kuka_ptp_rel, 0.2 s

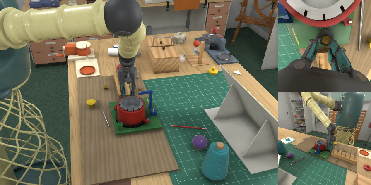R joints 109 39 40 119 -94 -50 17, 609 -189 82, 0 0 -100, -84 54 0, 33. Torso joints 845. Base. Camera 219 -1276 919, 31 75 -58, 92 -38 0

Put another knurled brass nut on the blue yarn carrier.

PTP_REL {A1 3.54, A2 0.72, A3 0.39, A4 1.40, A5 3.39, A6 -1.69, A7 -1.61}
SET_torso({t1 -1.2})
